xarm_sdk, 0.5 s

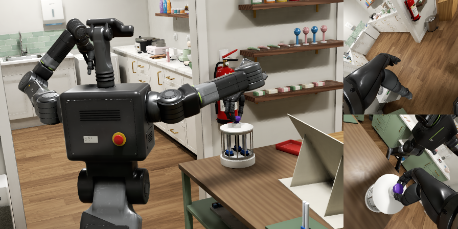R 407 -420 1095, 0 1 -100, -80 60 1, 26, tips 17 26 124, 24 68 125, 6 66 125, -10 43 56, -22 42 51. L 469 217 1310, 0 0 -100, -100 0 0, 96, tips 15 12 123, 21 -106 124, 4 -106 125, -13 -107 122, -28 -104 102. Base. Camera -1538 -547 1625, 95 20 -25, 19 -98 -7
right.set_servo_cartesian([407.4, -420.0, 1095.0, 179.5, 0.4, -126.9])
right.set_gripper_position(229)
right.move_thumb(17.2, 25.9, 124.2)
right.move_index(24.1, 67.7, 125.3)
right.move_middle(5.9, 65.9, 124.5)
right.move_ring(-10.3, 42.9, 55.7)
right.move_little(-21.9, 41.7, 50.7)
left.set_servo_cartesian([468.9, 217.1, 1310.1, -179.9, 0.1, -90.0])
left.set_gripper_position(850)
left.move_thumb(15.0, 12.0, 123.1)
left.move_index(21.1, -105.7, 124.2)
left.move_middle(4.0, -106.2, 125.3)
left.move_ring(-12.6, -106.9, 121.5)
left.move_little(-28.2, -104.4, 102.2)
base.move(0.0, 0.0, 0.0)

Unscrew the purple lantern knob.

right.set_servo_cartesian([405.7, -419.9, 1094.1, 179.7, 0.0, -140.7])
right.set_gripper_position(269)
right.move_thumb(17.4, 22.9, 124.7)
right.move_index(24.4, 69.8, 125.5)
right.move_middle(5.6, 68.3, 124.8)
right.move_ring(-10.4, 43.1, 55.3)
right.move_little(-21.4, 41.1, 51.5)
left.set_servo_cartesian([468.9, 218.0, 1309.9, -179.9, 0.0, -90.0])
base.move(0.0, 0.1, 0.0)
